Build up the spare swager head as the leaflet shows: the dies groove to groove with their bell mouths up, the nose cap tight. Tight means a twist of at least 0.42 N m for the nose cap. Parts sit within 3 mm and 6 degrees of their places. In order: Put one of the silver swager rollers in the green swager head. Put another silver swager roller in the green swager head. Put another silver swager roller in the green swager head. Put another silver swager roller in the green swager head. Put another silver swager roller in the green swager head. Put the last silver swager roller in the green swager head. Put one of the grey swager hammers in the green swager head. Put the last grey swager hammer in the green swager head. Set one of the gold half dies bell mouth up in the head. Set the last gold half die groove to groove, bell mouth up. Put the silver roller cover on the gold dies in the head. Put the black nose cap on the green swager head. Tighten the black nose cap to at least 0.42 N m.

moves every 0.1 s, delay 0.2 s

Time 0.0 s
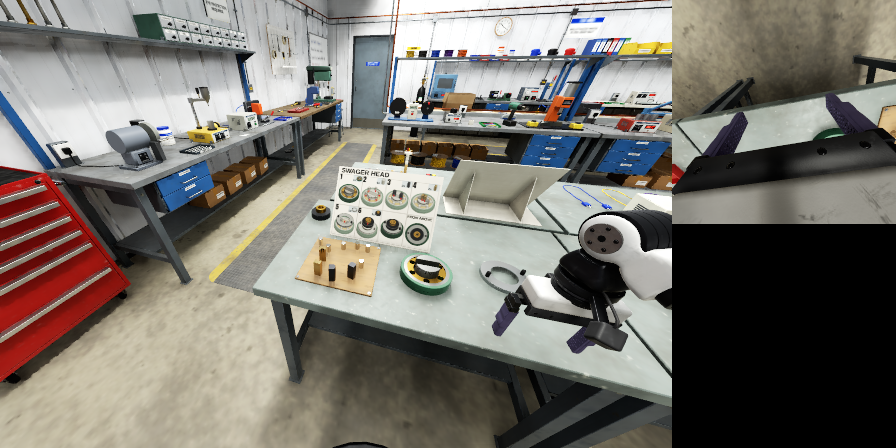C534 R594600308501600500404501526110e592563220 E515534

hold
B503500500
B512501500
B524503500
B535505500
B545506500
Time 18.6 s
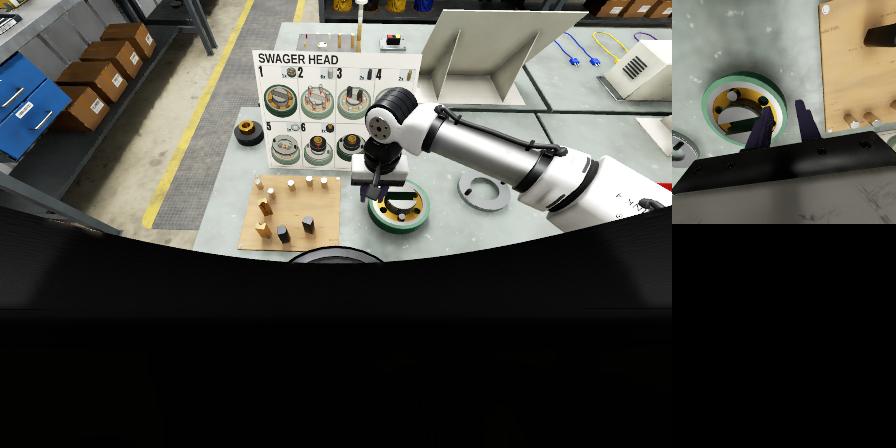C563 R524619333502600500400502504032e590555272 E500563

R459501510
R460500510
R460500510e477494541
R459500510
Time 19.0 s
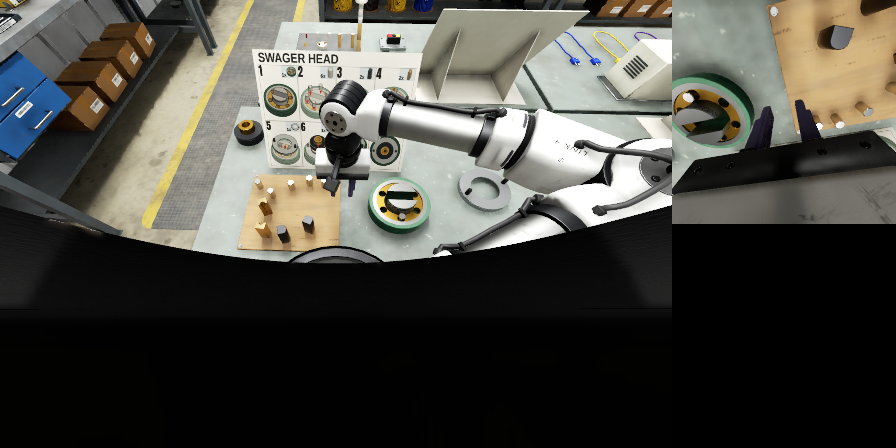C563 R506619337502600500400502504032e583552292 E500563

R459500510
R458501510
R458501510e467497535
R458500510
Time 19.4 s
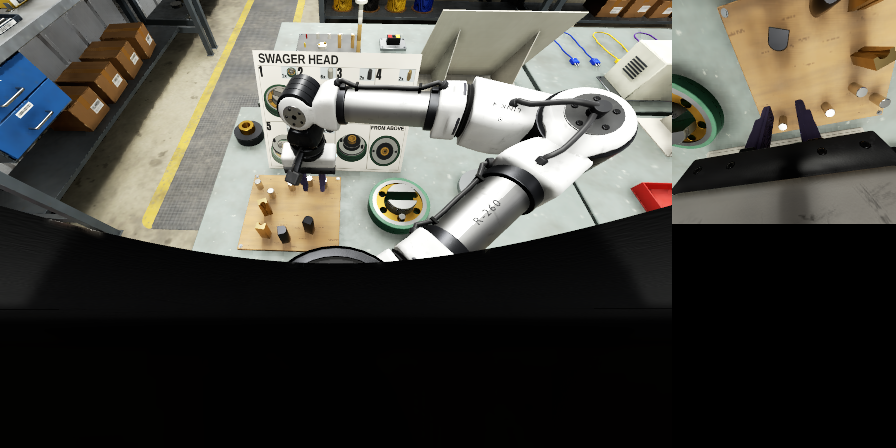C563 R488620341502600500400502504032e572551311 E500563

R458500510
R459503510
R462506509e466502523
R474517505
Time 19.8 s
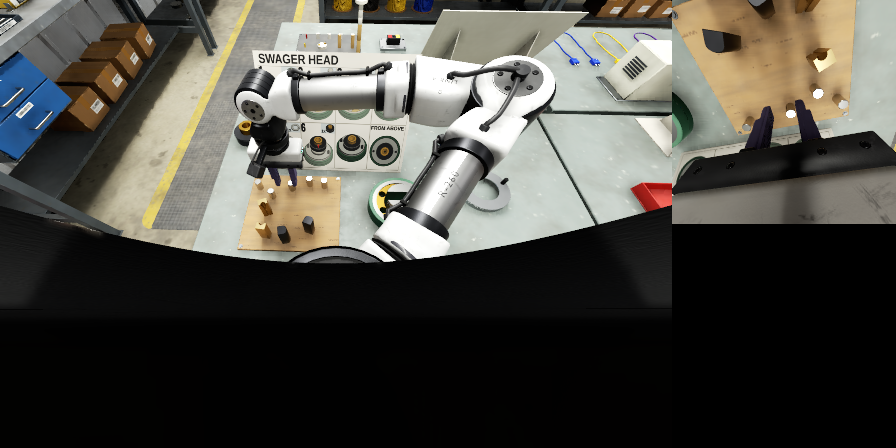C563 R470620346502600500400502504032e556551325 E500563

R487527502
R495528501
R499523501
R500516500e500505502
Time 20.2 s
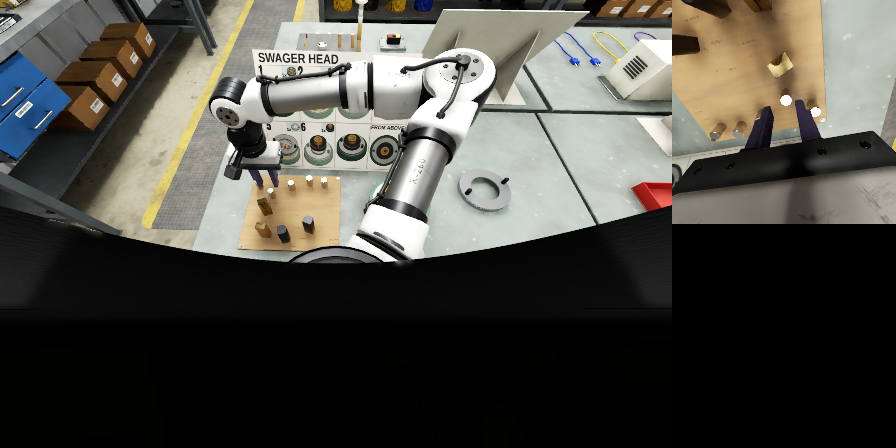C563 R458627348502600500400502504032e545554333 E500563

R500510500
hold
hold
hold
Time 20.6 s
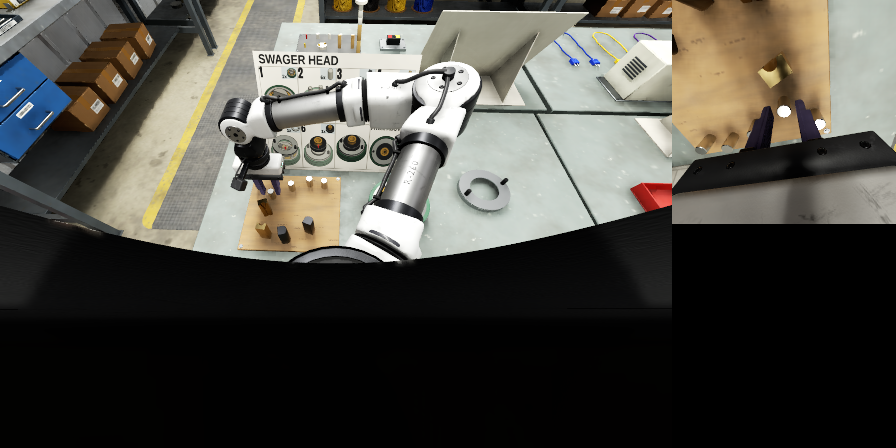C563 R458635349501600500400501504032e544558335 E500563

hold
hold
R500500500500500500495
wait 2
R500500500500500500495
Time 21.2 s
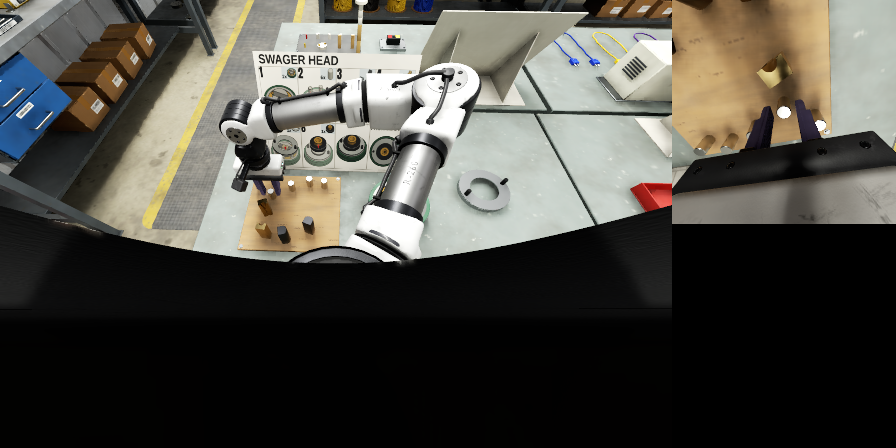C563 R458635348501600500400501504032e545558335 E500563

hold
R500500500500500500495
hold
R500500500500500500495
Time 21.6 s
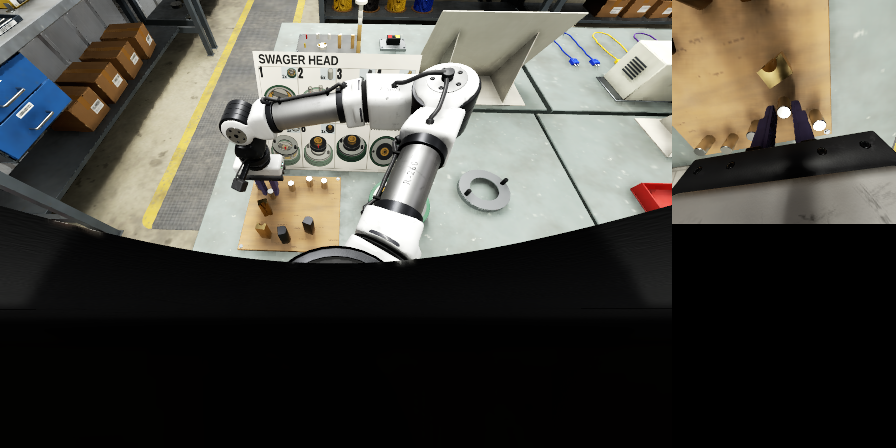C563 R458635348501600500400501504018e545558335 E500563

hold
R500500500500500500495
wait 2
R500495500
R500487500
R500475500
R502466501
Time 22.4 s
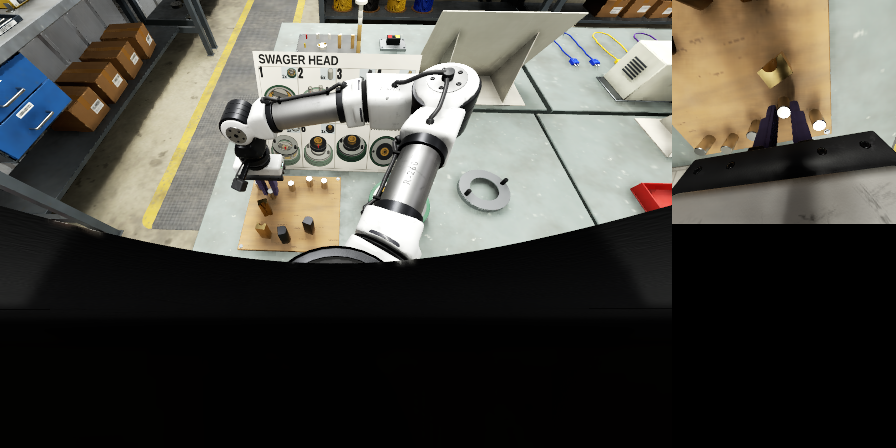C563 R457635348501600500400501504018e545558335 E500563

R513468501e514483488
R526475502
R536486502
R542495502e535498474
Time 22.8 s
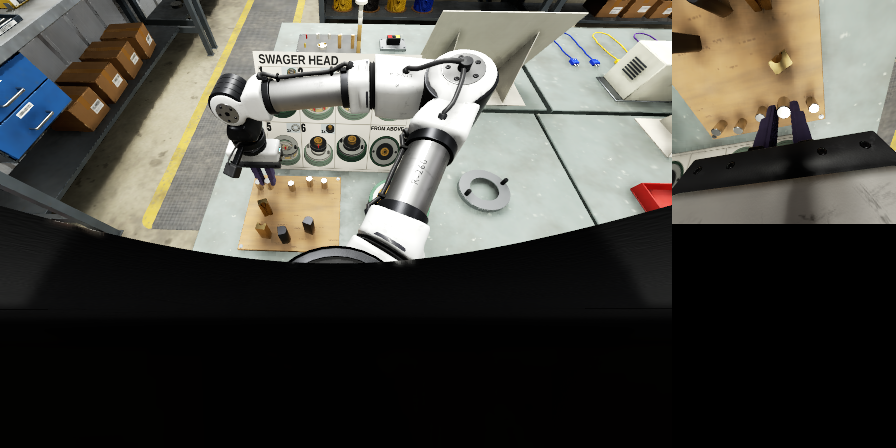C563 R460622349501600500400501504018e548552332 E500563

R544500503
R544500503
R544500502e531502469
R544500502
